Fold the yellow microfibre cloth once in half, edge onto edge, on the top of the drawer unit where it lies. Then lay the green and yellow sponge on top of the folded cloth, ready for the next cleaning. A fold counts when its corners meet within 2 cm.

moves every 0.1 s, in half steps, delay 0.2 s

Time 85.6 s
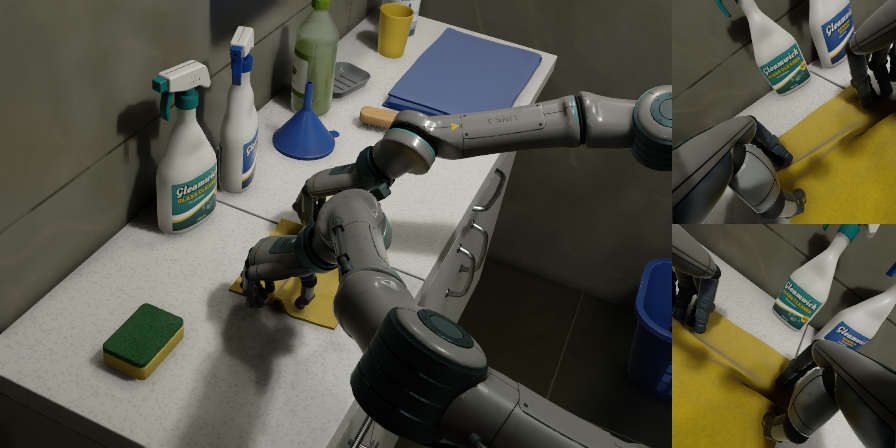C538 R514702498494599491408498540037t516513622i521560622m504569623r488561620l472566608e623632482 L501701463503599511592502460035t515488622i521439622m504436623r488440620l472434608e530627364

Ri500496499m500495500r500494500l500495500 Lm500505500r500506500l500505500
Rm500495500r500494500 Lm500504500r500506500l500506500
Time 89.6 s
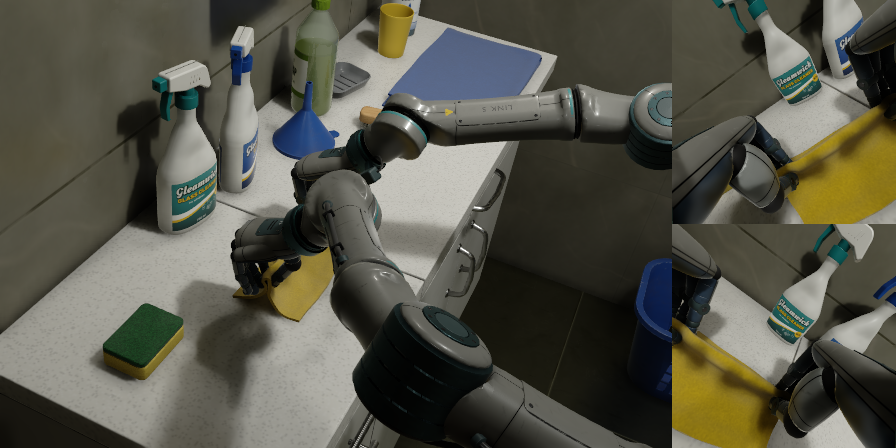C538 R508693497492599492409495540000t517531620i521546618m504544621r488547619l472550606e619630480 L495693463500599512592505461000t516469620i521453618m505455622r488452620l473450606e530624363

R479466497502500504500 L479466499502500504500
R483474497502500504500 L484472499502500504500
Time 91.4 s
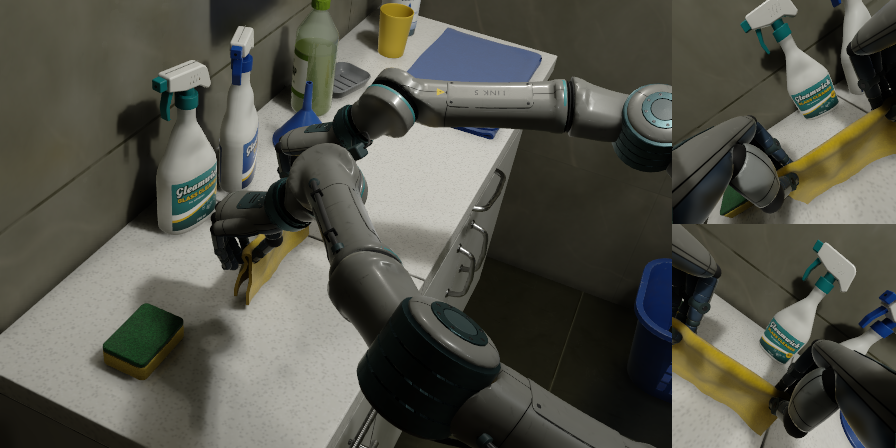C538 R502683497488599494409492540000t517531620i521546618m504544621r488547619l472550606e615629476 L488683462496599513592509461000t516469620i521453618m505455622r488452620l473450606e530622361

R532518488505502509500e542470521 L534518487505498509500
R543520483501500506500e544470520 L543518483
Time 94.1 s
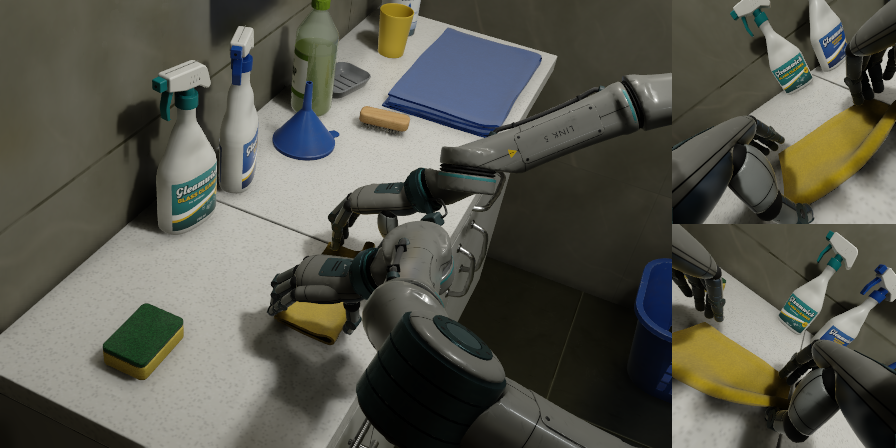C538 R527698486484599496410487541041t515520622i521576623m504575623r488575620l473577607e636617484 L514698451492599515591513462085t516503622i521402621m504403623r487402619l472405602e530619354

R513492495497500495500 L513494494499500494500t498500500
R523486493495498491500 L521484489497500490500
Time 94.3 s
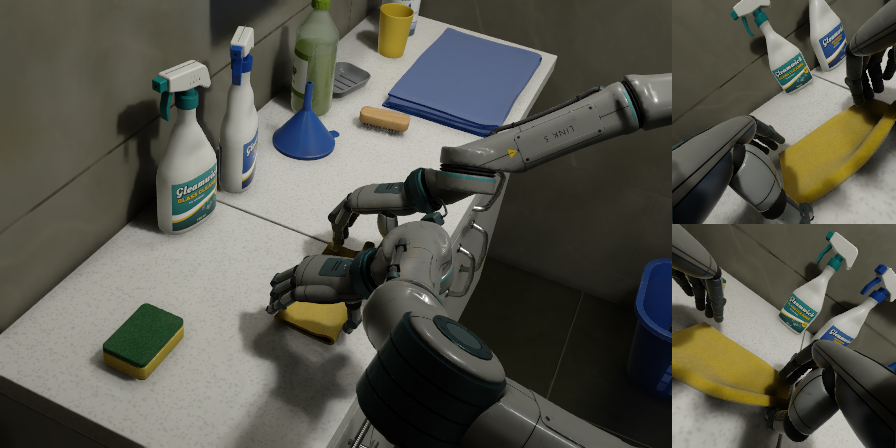C538 R527698486484599496410487541041t515520622i521575623m504575623r488575620l473578607e636617484 L514698451492599515591513462084t517502622i521403621m504402623r487402619l472404601e530619354

R525478492496498488500 L520472486495502489500
R523470497496500488500 L513464482495502489500
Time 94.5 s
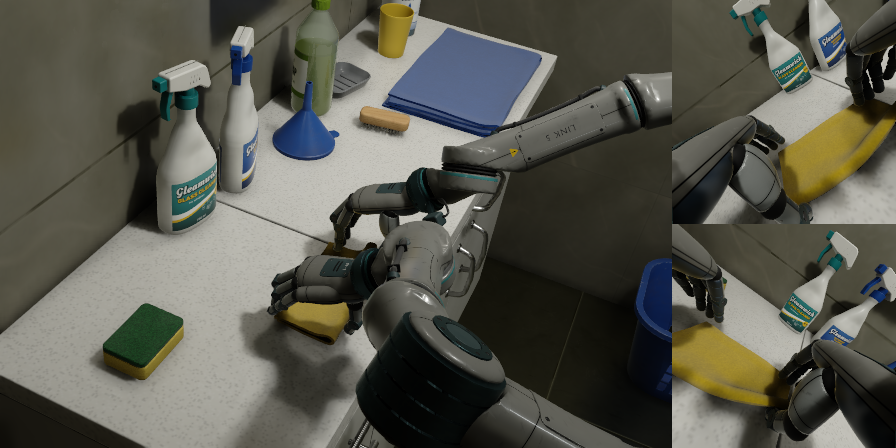C538 R529698485485599495409489541040t515520622i521575623m504575623r488575620l473578607e637616484 L515697451494599514592511462085t516502622i521403621m504402623r487401619l472404601e530619354

R521454510496500493500 L495452476495500491500
R518442522497500495500 L473444473496500493500
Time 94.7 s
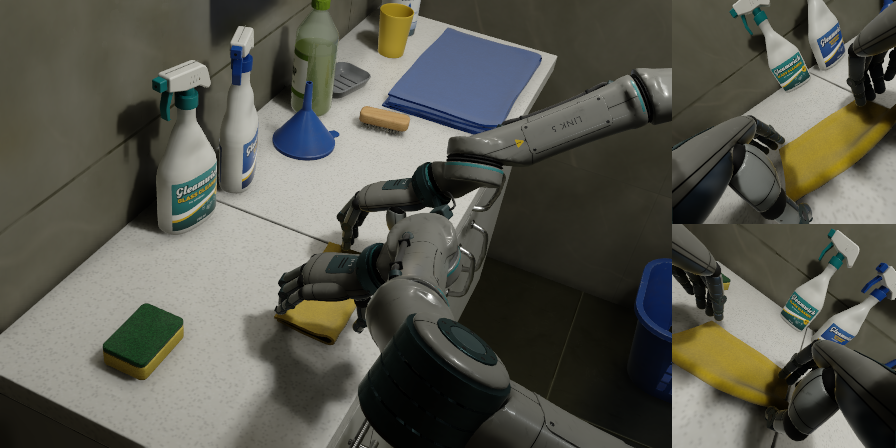C538 R532695485489599493409493540040t515520622i521575623m504575623r488575620l473578607e639614483 L518694449498599513592507461085t515502622i521403621m504402623r487401619l472404601e530617352

R523442537497504495500 L443454475496502497500
R528448551498510496500 L419472481496502500500
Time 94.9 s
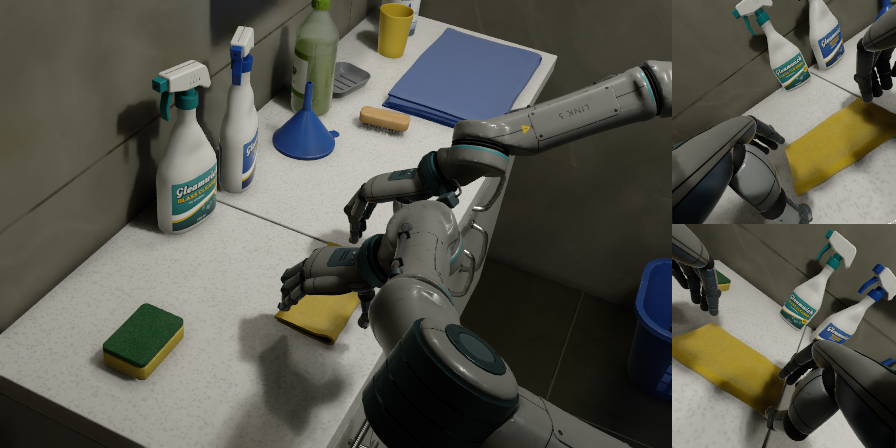C538 R534691485492599492409496540040t515520622i521575623m504575623r488575620l473578607e642613483 L517689447501599511592503461085t515502622i521403621m504402623r487401619l472404601e531615348

R532456564499516498500 L402488484494502501500
R536460571499518498500 L395496488492502502500
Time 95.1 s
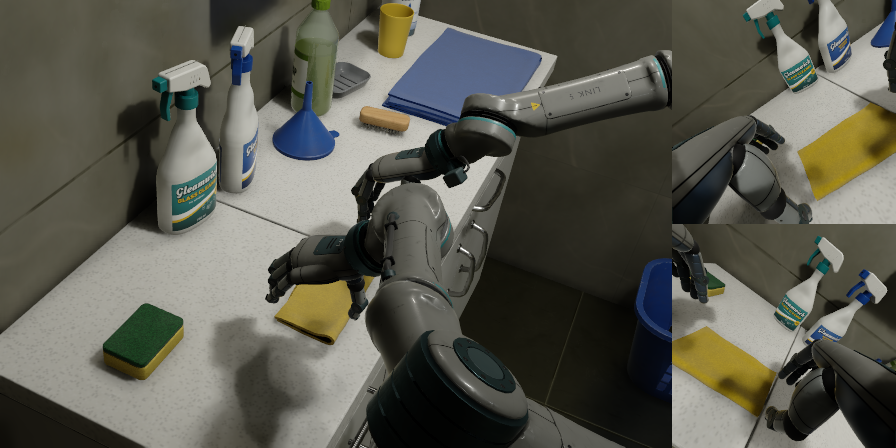C538 R537684489494599491409498542040t515520622i521575623m504575623r488575620l473578607e646612484 L512684444502599510592502460085t515502622i521403621m504402623r487401619l472404601e531614344

R538462571500520500500 L393500487492502502500
R537468564502518499500 L395498488495502503500
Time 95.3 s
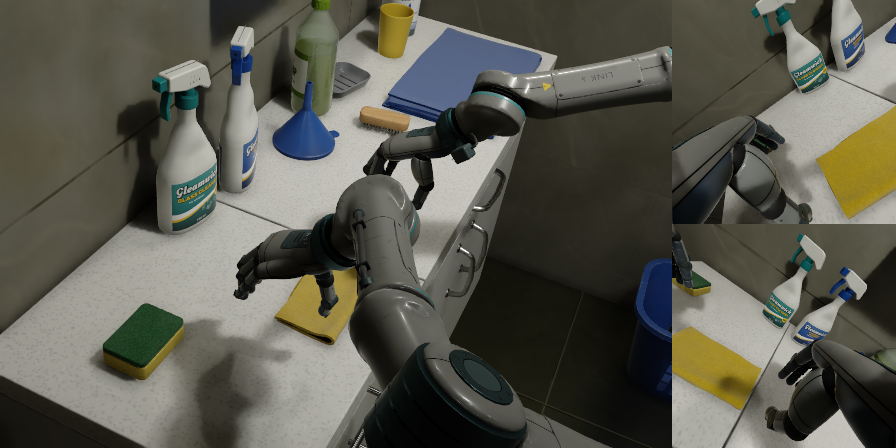C538 R540679496494599491412499547040t515520622i521575623m504575623r488575620l473578607e650611484 L501682442502600508591501459085t515502622i521403621m504402623r487401619l472404601e530615342

R529472553502514499500 L393498487495502503500
R518482536500510500500 L398502489495502503500
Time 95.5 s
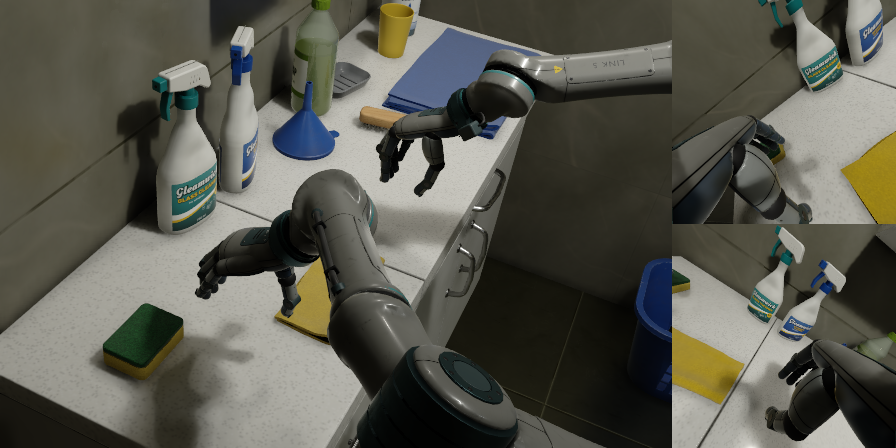C538 R544675503493599491415499553040t515520622i521575623m504575623r488575620l473578607e654611485 L490682441502600504591500458085t515502622i521403621m504402623r487401619l472404601e529617343

R510492520 L406510487496502504500
L424518487
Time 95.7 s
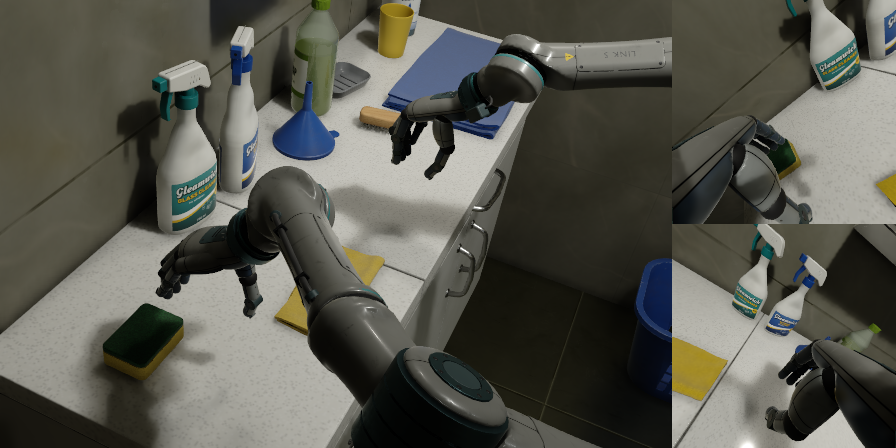C538 R548672510493599492418499558040t515520622i521575623m504575623r488575620l473578607e657610485 L478682439502600502591499458085t515502622i521403621m504402623r487401619l472404601e528620345

L443520489
L460518491
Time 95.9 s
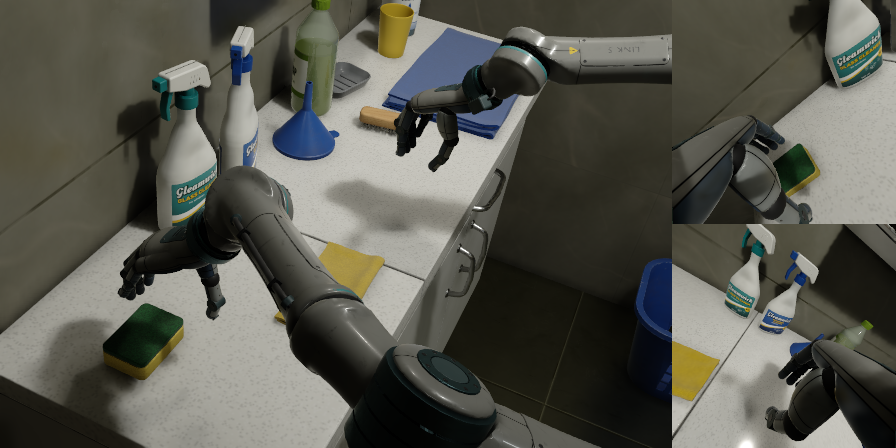C538 R549671512492599492420499560040t515520622i521575623m504575623r488575620l473578607e658610485 L467683438501600500590499457085t515502622i521403621m504402623r487401619l472404601e527623349

L479510495
hold
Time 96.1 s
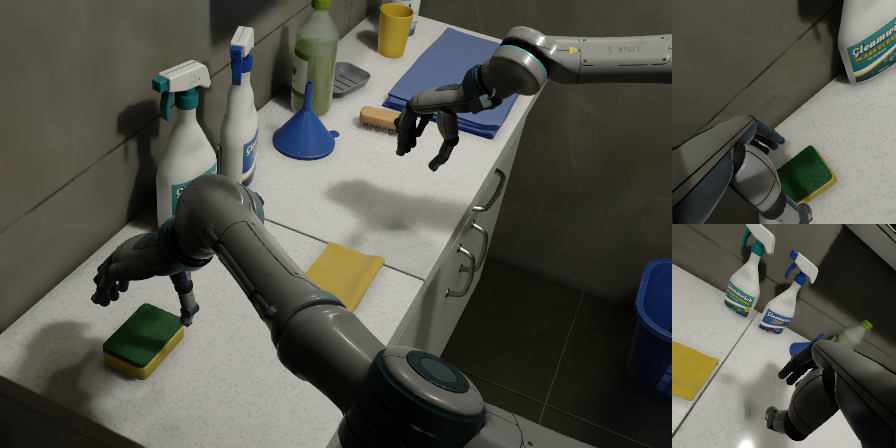C538 R549671512493599492420499560040t515520622i521575623m504575623r488575620l473578607e658610485 L460685437500600500590500457085t515502622i521403621m504402623r487401619l472404601e527626351

hold
hold
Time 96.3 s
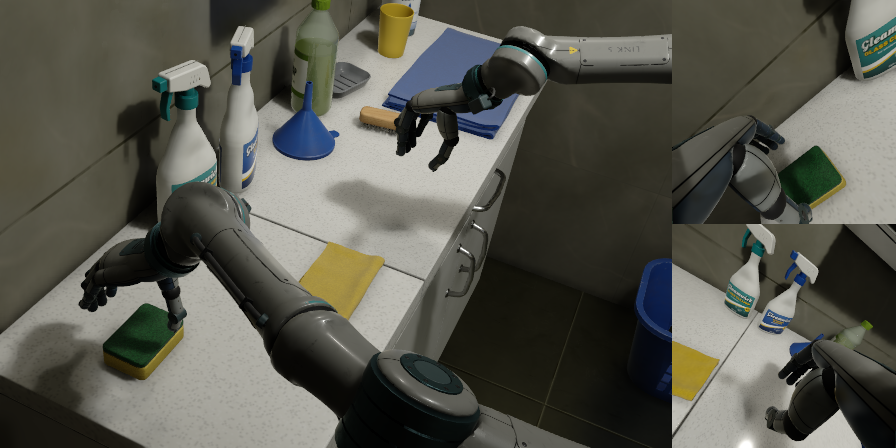C538 R549671512493599492420499560040t515520622i521575623m504575623r488575620l473578607e658610485 L458686436500600500590500457085t515502622i521403621m504402623r487401619l472404601e526627351

hold
L500502500
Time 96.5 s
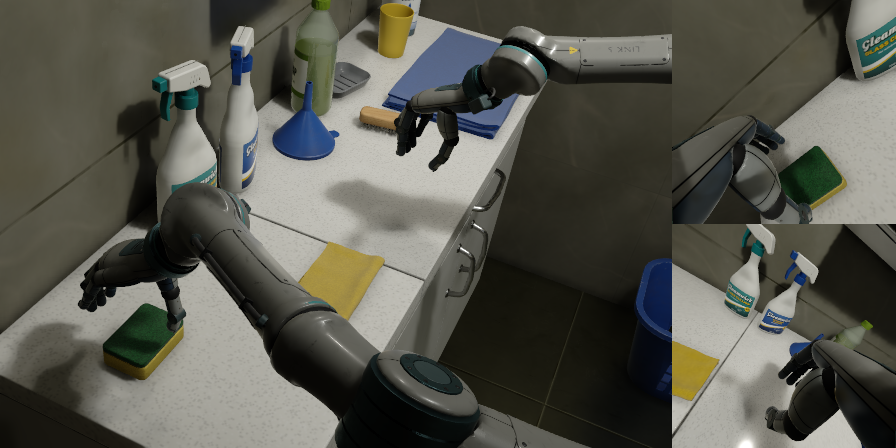C538 R549671512493599492420499560040t515520622i521575623m504575623r488575620l473578607e658610485 L458686436500600500590500457085t515502622i521403621m504402623r487401619l472404601e526627351

hold
hold
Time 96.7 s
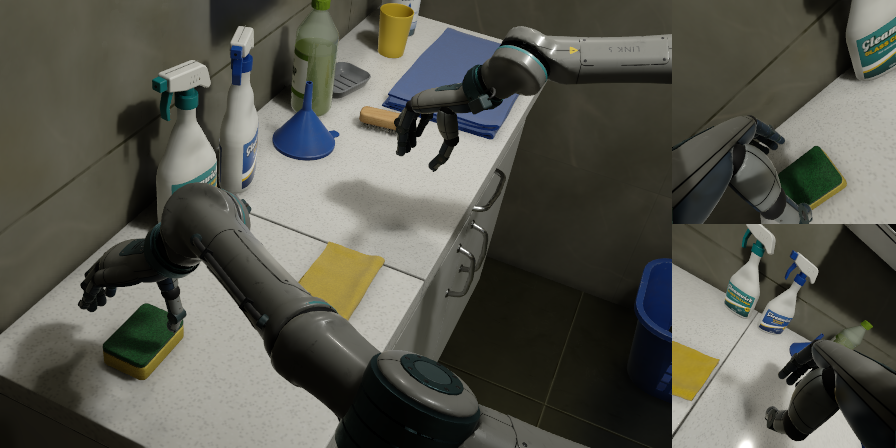C538 R549671512493599492420499560040t515520622i521575623m504575623r488575620l473578607e658610485 L458686436500600501590500457085t515502622i521403621m504402623r487401619l472404601e526627351

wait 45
L505518502
L508536503
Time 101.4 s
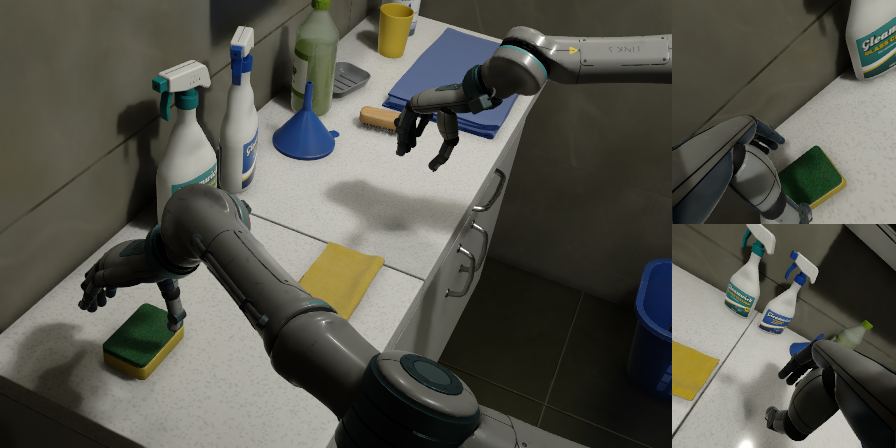C538 R549671512493599492420499560040t515520622i521575623m504575623r488575620l473578607e657610485 L458686436500600500590500457085t515502622i521403621m504402623r487401619l472404601e526627351

L505544502
L503542501
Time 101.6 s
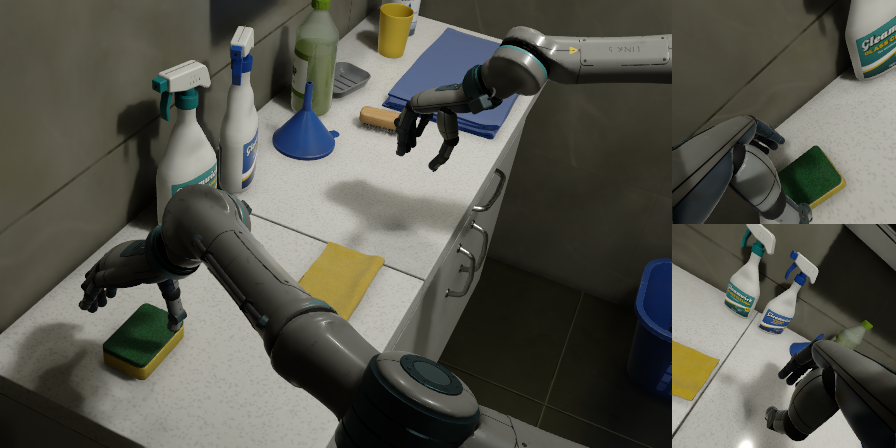C538 R549671512493599492420499560040t515520622i521575623m504575623r488575620l473578607e657610485 L458688436500600501590500457085t515502622i521403621m504402623r487401619l472404601e526627351

L503536501
L500532500
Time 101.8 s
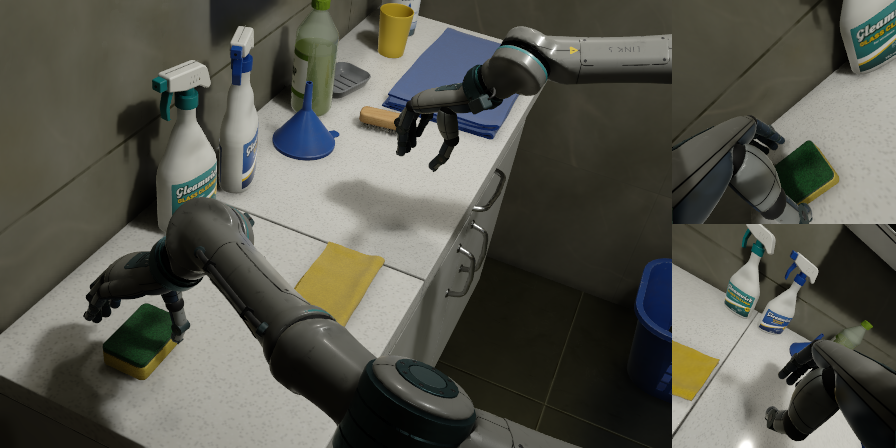C538 R549671512493599492420499560040t515520622i521575623m504575623r488575620l473578607e658610485 L459693436500600500590500457085t515502622i521403621m504402623r487401619l472404601e526629351

L500520500
hold
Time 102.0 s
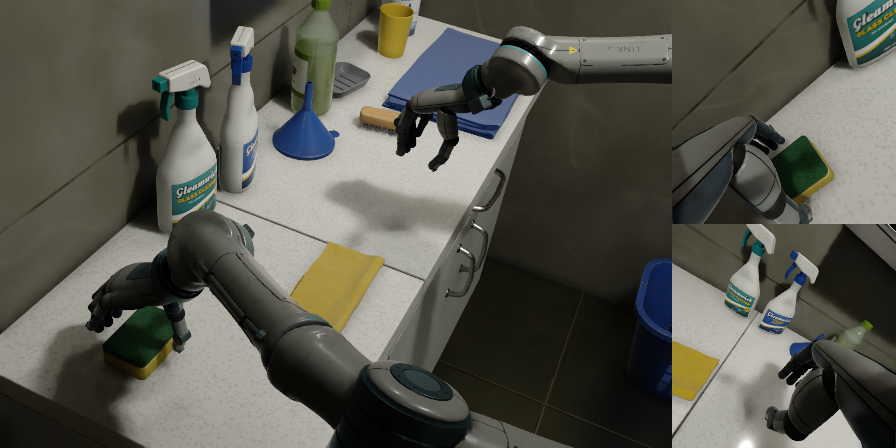C538 R549671512493599492420499560040t515520622i521575623m504575623r488575620l473578607e657610485 L459697437500600501590500457085t515502622i521403621m504402623r487401619l472404601e525631351

hold
hold
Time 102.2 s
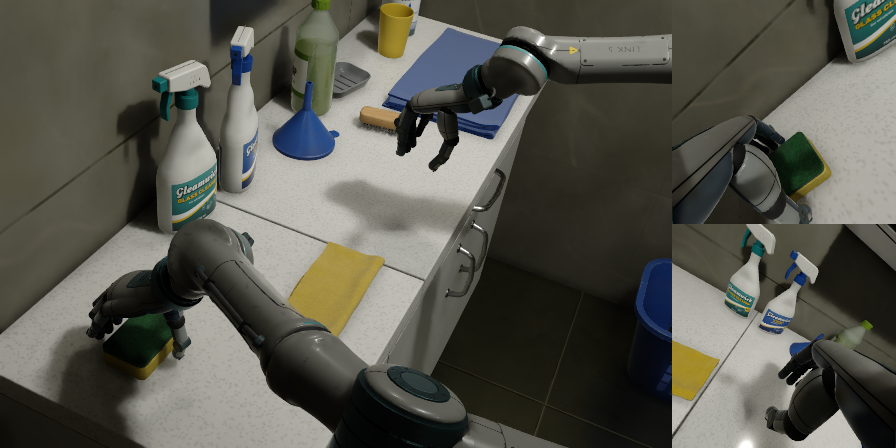C538 R549671512493599492420499560040t515520622i521575623m504575623r488575620l473578607e658610485 L459699437500600500590500457085t515502622i521403621m504402623r487401619l472404601e525632352

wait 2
Lt500499500i500503501m500502500r501503500l500501500
Lt500488500i500516502m500513500r501513500l500510504
Lr500513500l500508503
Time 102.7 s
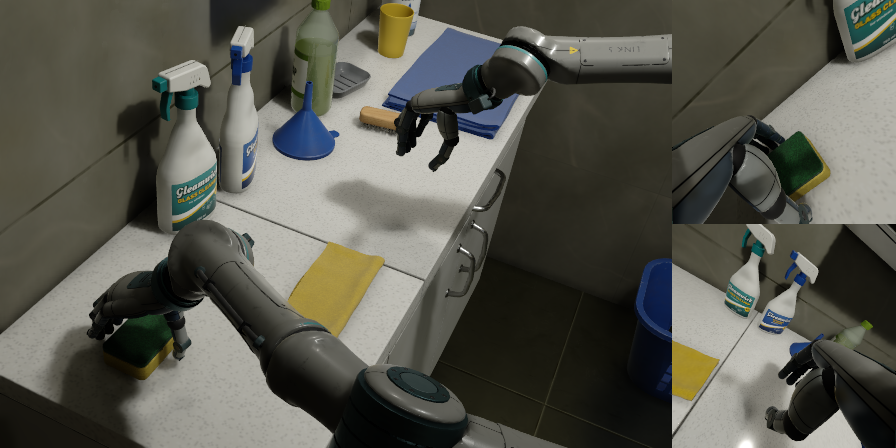C538 R549671512493599492420499560040t515520622i521575623m504575623r488575620l473578607e657610485 L459699437500600501590500457085t515502622i521403621m504402623r487401619l472404601e525632352

Lt500489500i500511501m500512500r500513500
Lt500492500i500506500m500511500l501508502
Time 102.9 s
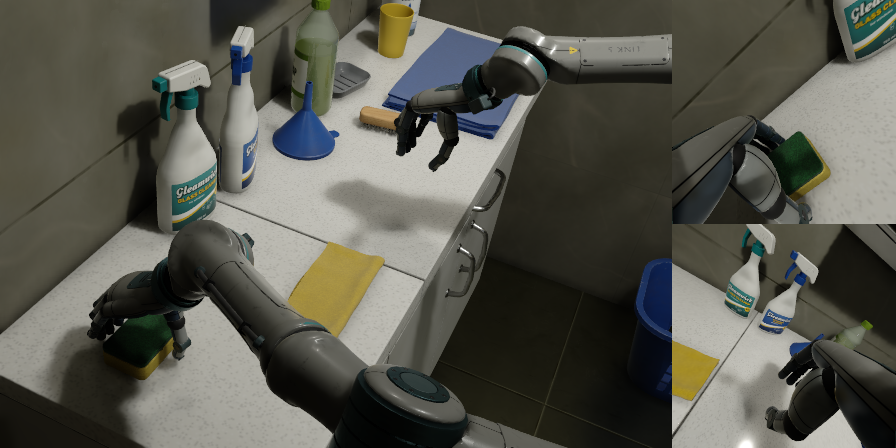C538 R549671512493599492420499560040t515520622i521575623m504575623r488575620l473578607e657610485 L459699437500600501590500457079t515500622i521408622m504405623r488405619l472406602e525632352

Lt500493500i500506500m500505500r500505500l500506502
Lt500493500i500505500m500505500r500505500
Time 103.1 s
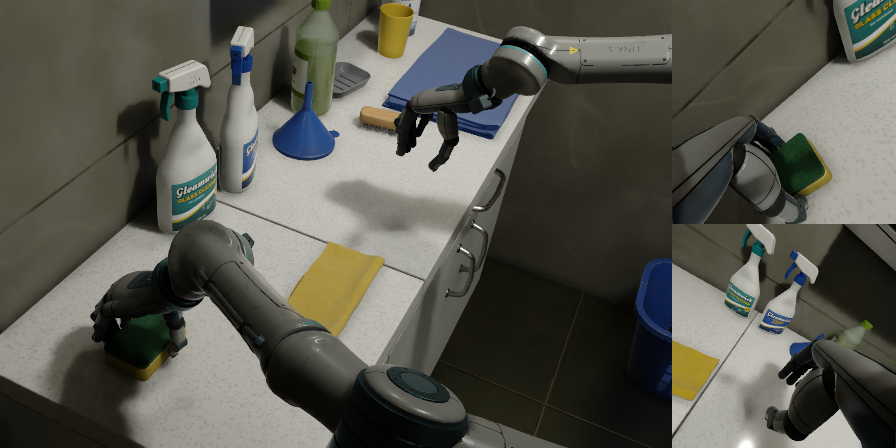C538 R549671512493599492420499560040t515520622i521575623m504575623r488575620l473578607e658610485 L459699437500600501590500457062t515493622i521417623m504415623r487415619l472412604e525632352

Lt500496500i500501500m500501500r500507500l500507502
Lt500496499i500504500m500504500r500508500l500507501
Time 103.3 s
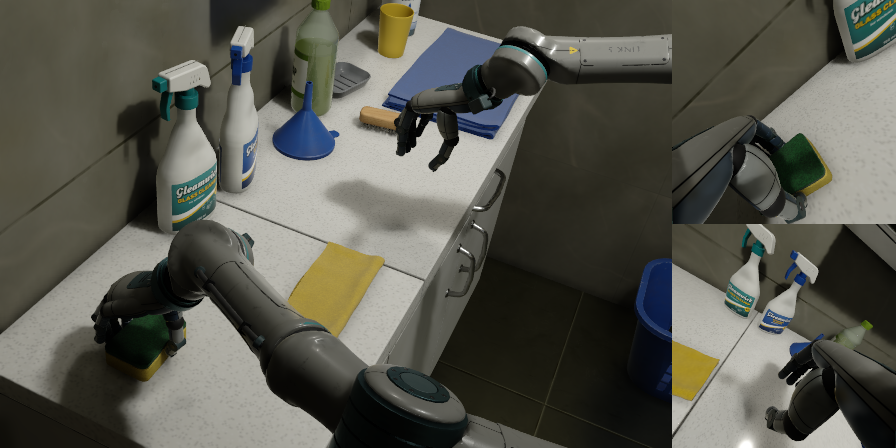C538 R549671512493599492420499560040t515520622i521575623m504575623r488575620l473578607e658610485 L459699437500600501590500457057t515491622i521419623m504419623r488418619l472416606e525632352

Lt501491499i500507500m500505500r500507500l500507501
L500500500i500508500r500506500l500504501
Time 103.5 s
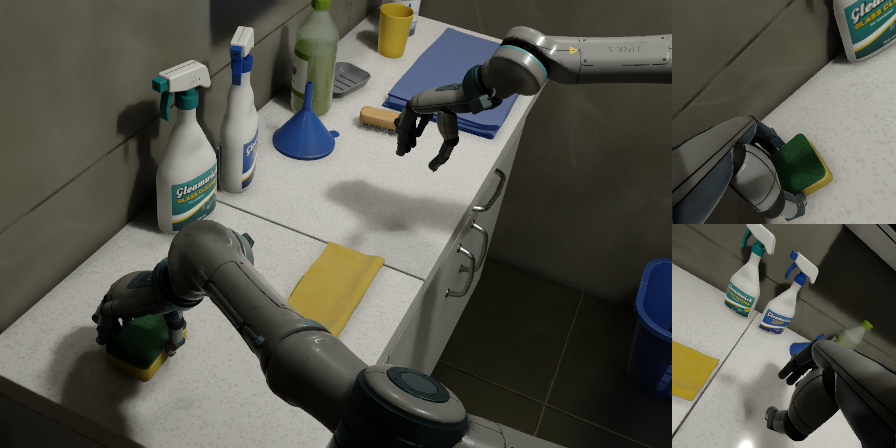C538 R549671512493599492420499560040t515520622i521575623m504575623r488575620l473578607e658610485 L459699437500600501590500457055t515490623i521420623m504419623r488420619l472419606e525632352

L503490501t500490499i500508500m500505500r500505500l500503500
L504476503t500490498i500507499m500505499r500506500l500504500
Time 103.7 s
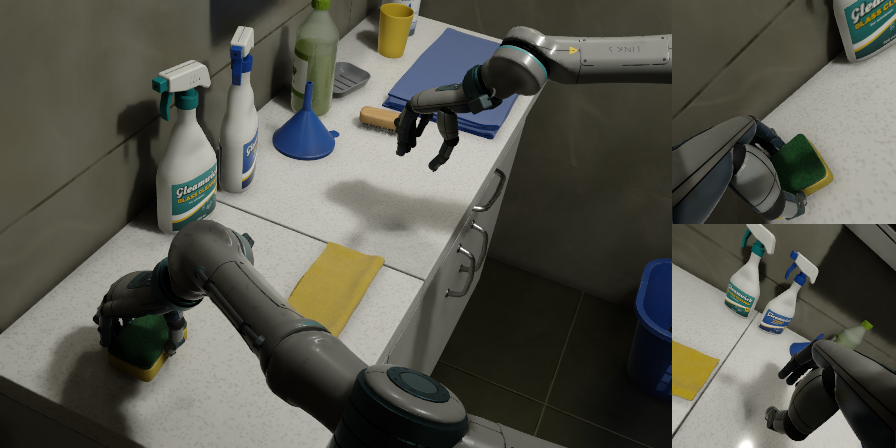C538 R549671512493599492420499560040t515520622i521575623m504575623r488575620l473578607e658610485 L459699437500600501590500457052t515489622i521421623m504421623r487424619l472424607e525632352

L506462504t500490498i500507499m500506499r500506500l500504500
L509454504t499492499r500506500l500504500
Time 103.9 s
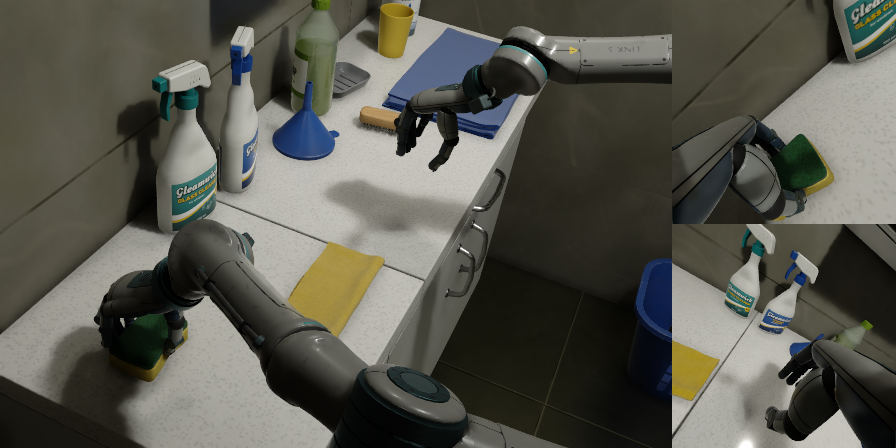C538 R549671512493599492420499560040t515520622i521575623m504575623r488575620l473578607e658610485 L459699437500600501590500457048t516487622i521424623m504423623r487425620l472426608e525631352

L508456503t499495500i500504500m500503500
L506464504t499496500
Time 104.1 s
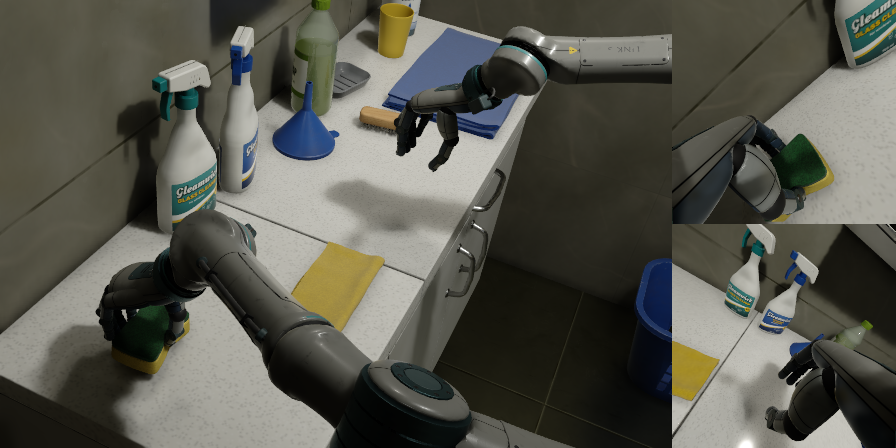C538 R549671512493599492420499560040t515520622i521575623m504575623r488575620l473578607e658610485 L460695437500600501590500457044t516485622i521426623m504425623r487427620l472428608e526629351

L504478503t499496499r500504499
Lt499495499m500502500r500505499l500502500
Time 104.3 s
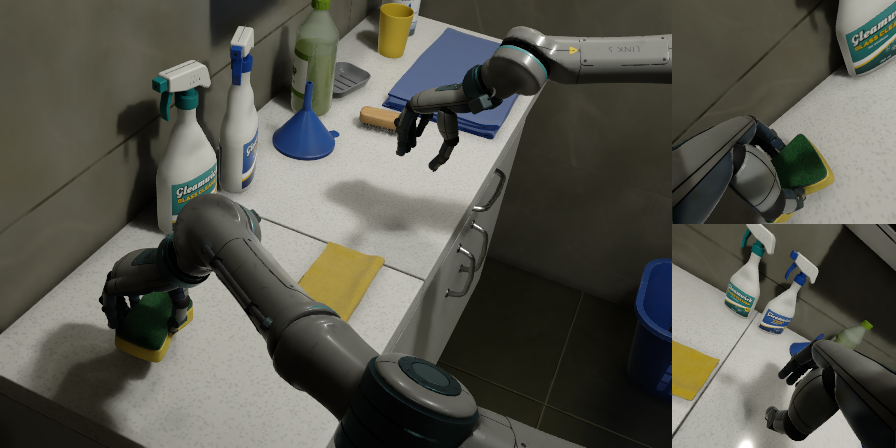C538 R549671512493599492420499560040t515520622i521575623m504575623r488575620l473578607e657610485 L461690437500600501590501457044t516485622i521427623m504427623r487429620l472430608e526627351

hold
L500500500
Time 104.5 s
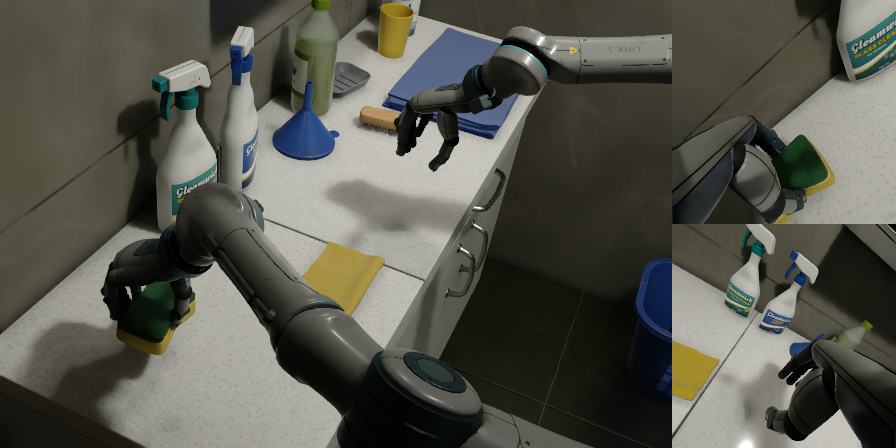C538 R549671512493599492420499560040t515520622i521575623m504575623r488575620l473578607e657610485 L461687438500600501590501457045t516487623i521427623m504427623r487429620l472431608e527626351

Lt499496500
L513500507
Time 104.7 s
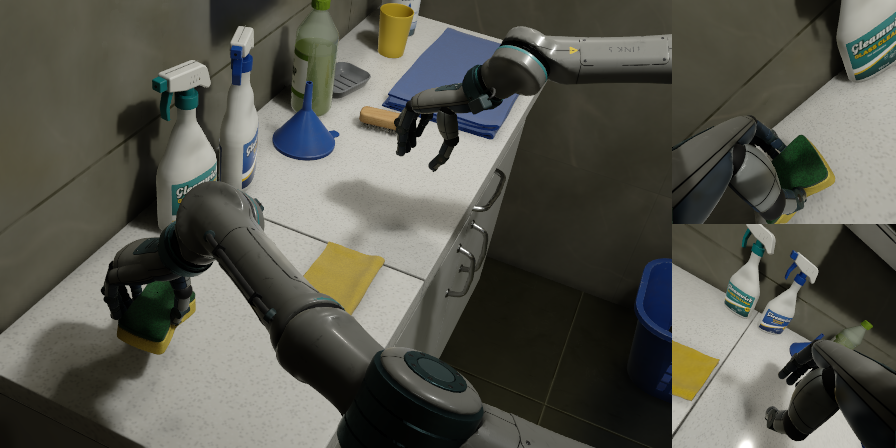C538 R549671512493599492420499560040t515520622i521575623m504575623r488575620l473578607e657610485 L461687438500600500590500457045t516486623i521427623m504427623r487430620l472432608e527626351

L532498520t499496499
L556498535e505490509
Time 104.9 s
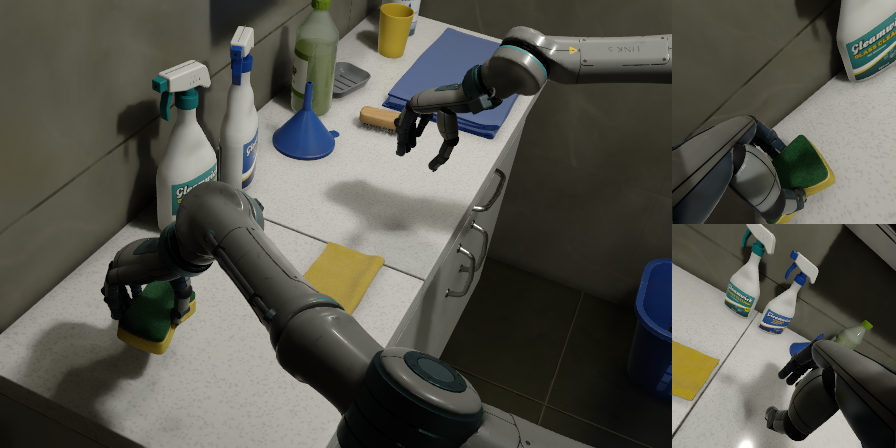C538 R549671512493599492420499560040t515520622i521575623m504575623r488575620l473578607e657610485 L461687438500600500590500457045t516487623i521427623m504427623r487431620l472432608e527626351

L577496546e506486517
L589496552499498498500
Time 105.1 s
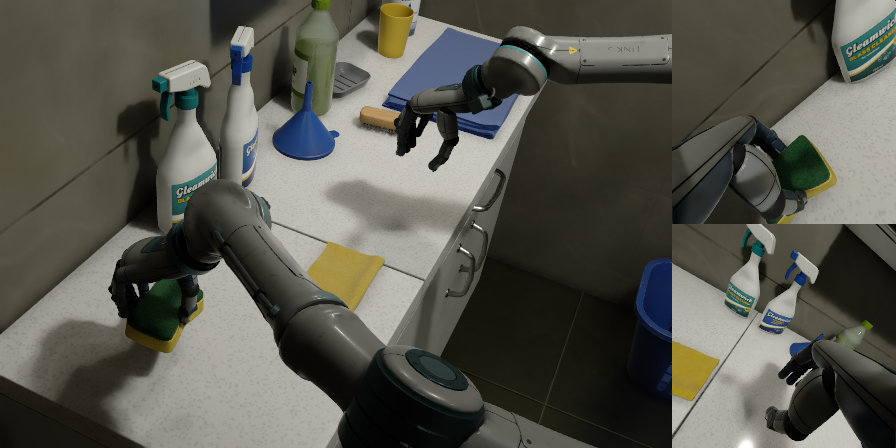C538 R549671512493599492420499560040t515520622i521575623m504575623r488575620l473578607e657610485 L465687439500600501590500457046t516488623i521427623m504427623r487431620l472432608e527625351

L595496555
L594496553500498500500
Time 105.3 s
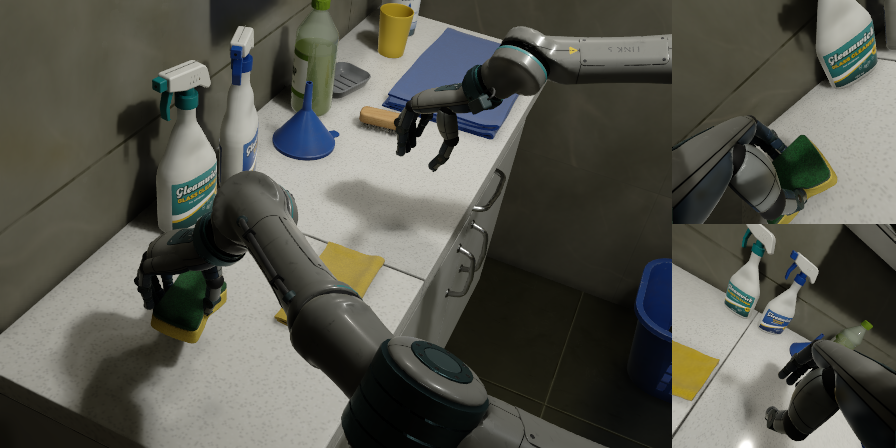C538 R549671512493599492420499560040t515520622i521575623m504575623r488575620l473578607e657610485 L473686444500600501590500457045t516487623i521427623m504427623r487431620l472432608e528624353

L595496555500498500500
L595496555
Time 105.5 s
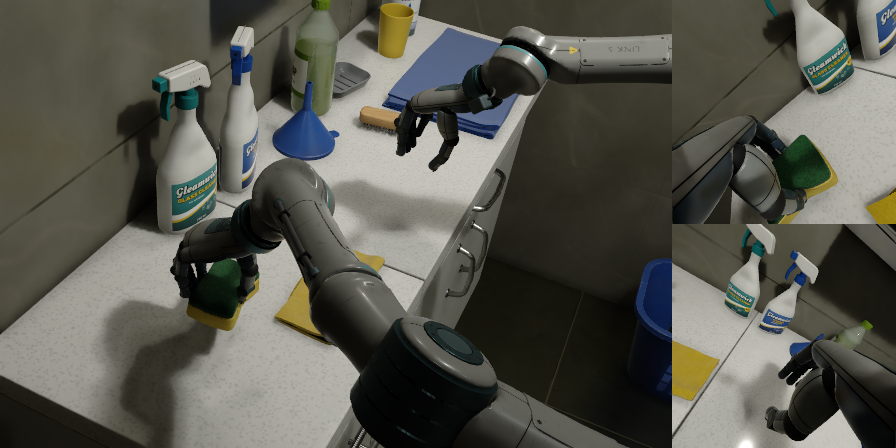C538 R549671512493599492420499560040t515520622i521575623m504575623r488575620l473578607e657610485 L483686450500600500591500458045t516487623i521427623m504427623r487431620l472432608e529621356

L592498554500498500500
L586504551
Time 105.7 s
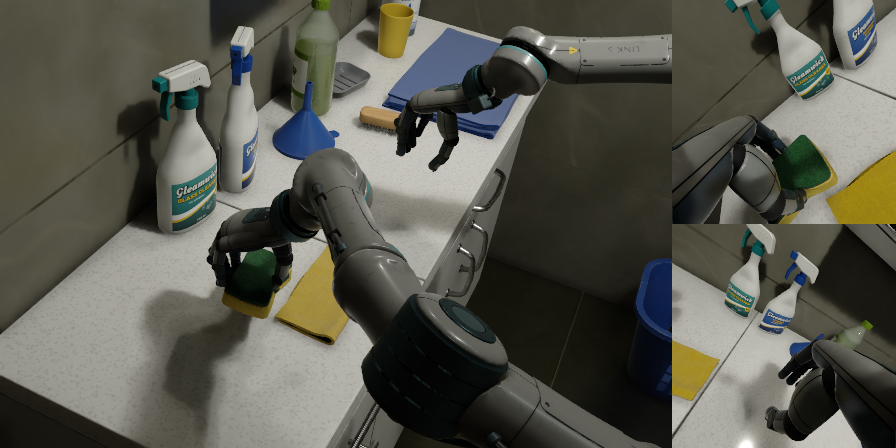C538 R549671512493599492420499560040t515520622i521575623m504575623r488575620l473578607e657610485 L494686456500600500591500459045t516487623i521427623m504427623r487431620l472432608e532618360

L573514542
L554526531
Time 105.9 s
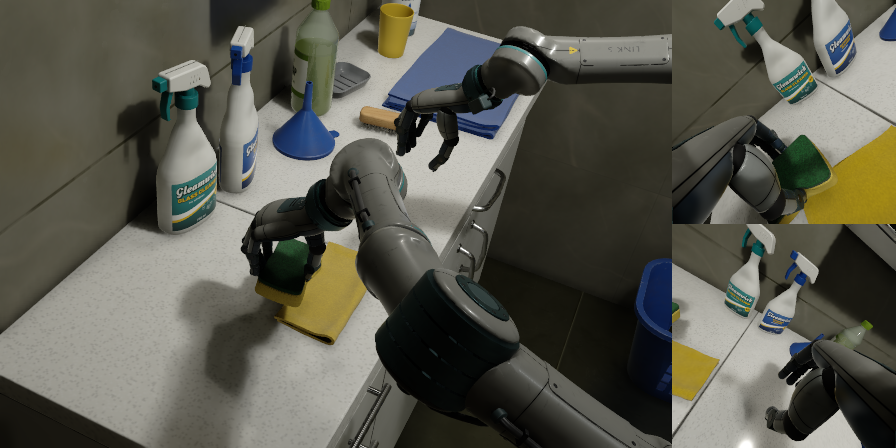C538 R549671512493599492420499560040t515520622i521575623m504575623r488575620l473578607e657610485 L504685462500600500591500459045t516487623i521427623m504427623r487431620l472432608e534617366

L538538521
L522542513
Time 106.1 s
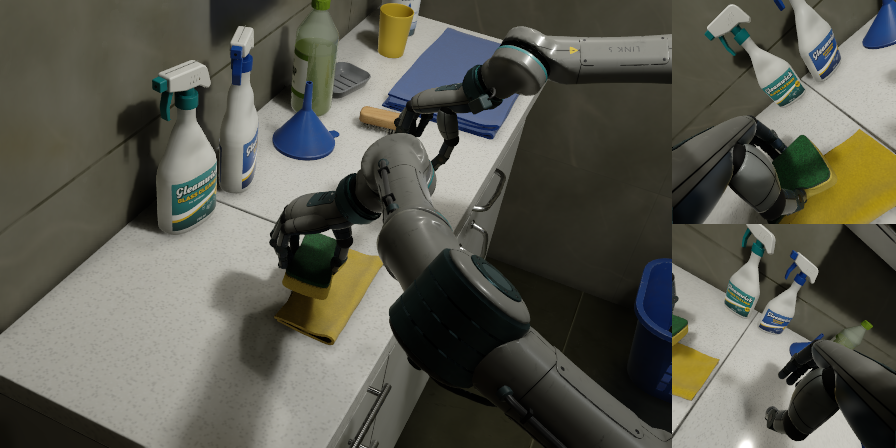C538 R549671512493599492420499560040t515520622i521575623m504575623r488575620l473578607e657610485 L512687467500600500591500460045t516487623i521427623m504427623r487431620l472432608e537616371

L509536504
L503522501
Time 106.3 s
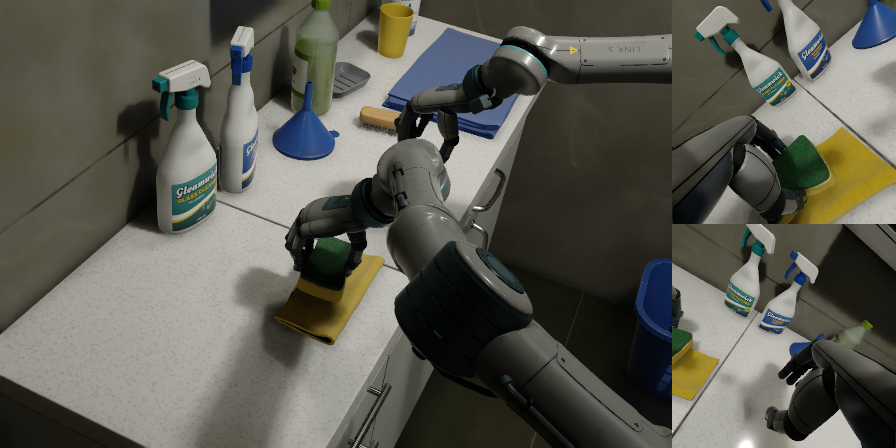C538 R549671512493599492420499560040t515520622i521575623m504575623r488575620l473578607e657610485 L517691469500600500591500460045t516487623i521427623m504427623r487431620l472432608e538617374

L500508500
hold
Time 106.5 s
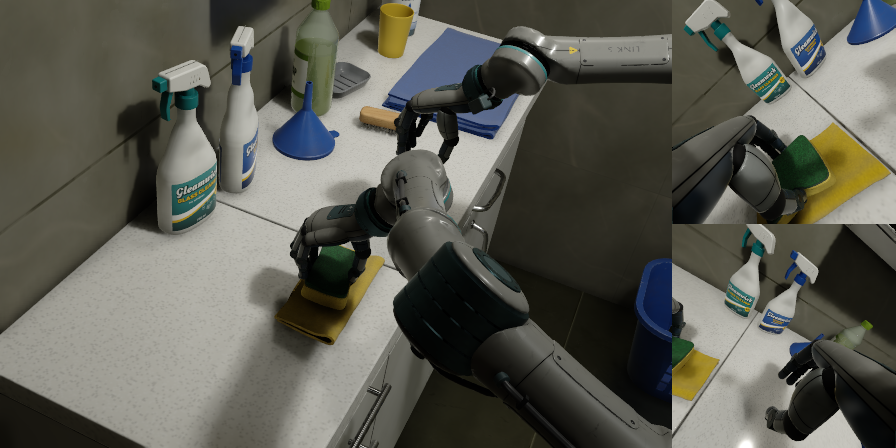C538 R549671512493599492420499560040t515520622i521575623m504575623r488575620l473578607e657610485 L518695470500600500591500460045t516487623i521427623m504427623r487431620l472432608e538619375

hold
L500502500t499496499i500502500
